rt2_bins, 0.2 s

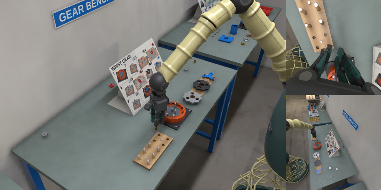R 716 23 102, 0 0 -100, 63 -77 0, 19. Base. Camera 569 972 1019, 18 -76 -62, -98 -22 -1

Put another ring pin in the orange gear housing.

0 134 158 127 127 128 144 205 128 128 128
